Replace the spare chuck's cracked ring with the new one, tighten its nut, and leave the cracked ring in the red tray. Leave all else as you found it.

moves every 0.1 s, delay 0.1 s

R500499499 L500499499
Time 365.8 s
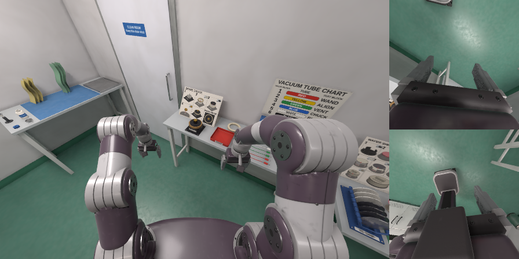C544 R549650334500600500600500500094e549544284 L433675369500600500400500500094e443570319

B502501499
B507504496
B513508492
B520511487
B527515483
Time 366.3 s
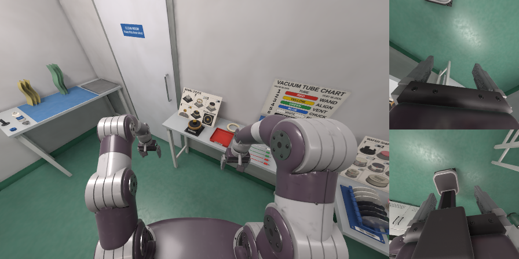C544 R549649335500600500600500500094e549544284 L433675370500600500400500500094e442571319

B533518480
B538521476
B543524473
B548527470
B553529467
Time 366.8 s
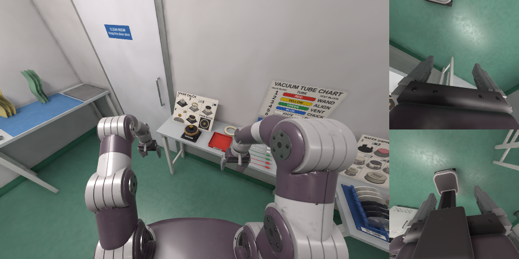C544 R549649335500600500600500500094e549544285 L433675370500600500400500500094e443571320

R500500500 B557530465
B559531464
B561533462
B563534461
B563534461
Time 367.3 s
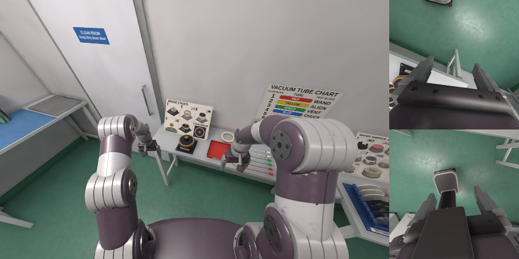C544 R549650334500600500600500500094e549544284 L433675369500600500400500500094e443571319

B563533461
B562533462
B560532463
B557531464
B555530466
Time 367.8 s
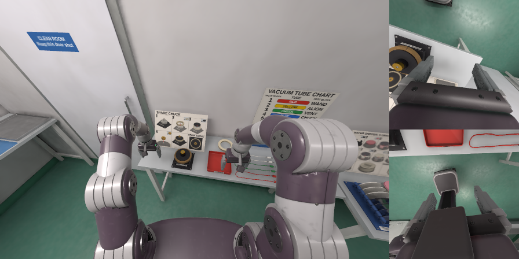C544 R549650334500600500600500500094e550544283 L433675369500600500400500500094e443570319

B551528469
B546525471
B541522474
B536520478
B530517481
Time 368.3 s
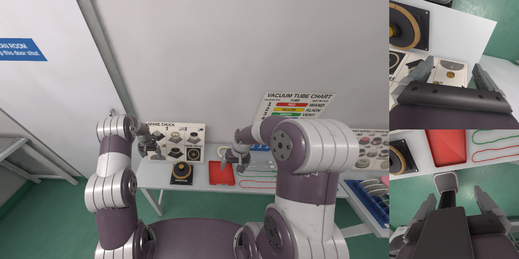C544 R549650334500600500600500500094e550544283 L433675369500600500400500500094e443570318

B523513485
B517509490
B511506494
hold
hold
